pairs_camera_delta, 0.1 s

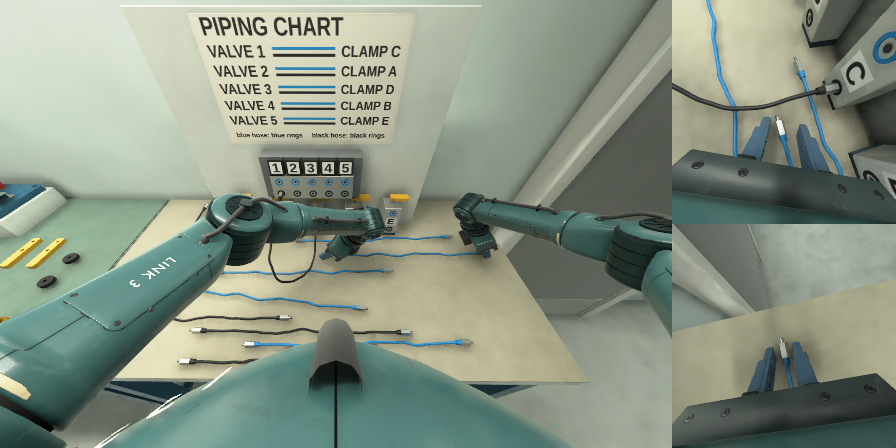R 455 81 689, 56 58 59, 0 71 -70, 24. L -27 82 686, -52 40 76, 45 -63 64, 37. Base. Head 0 45. Camera 568, 0 -71 -71

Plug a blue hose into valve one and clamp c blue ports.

R: position x=+0 y=+8 z=+8 rotation rx=+0.0 ry=-0.1 rz=+0.0 | L: position x=+0 y=+8 z=+8 rotation rx=+0.0 ry=+0.1 rz=+0.0 | base forward=+0 left=+0 turn_left=+0.0 | head pan=+0.0 tilt=-0.1
